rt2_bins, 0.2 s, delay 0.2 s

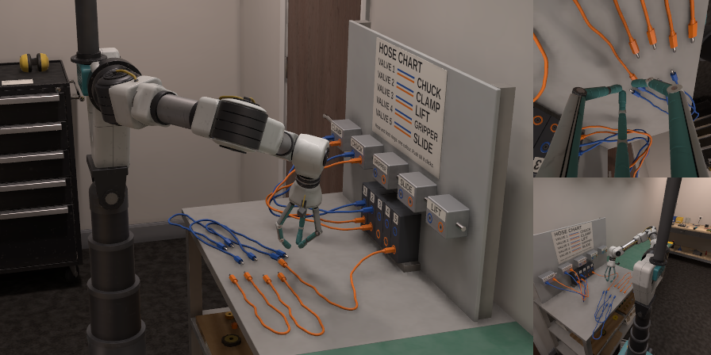R 458 -222 79, 1 31 -95, -57 78 25, 14, tips 0 -7 199, 23 13 199, -5 4 200. Base. Camera -233 -2191 1025, 28 90 -34, 96 -29 1

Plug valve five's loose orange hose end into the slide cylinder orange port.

0 127 128 123 125 128 132 236 128 128 128 128 128 128 128 128 128 128 128 128
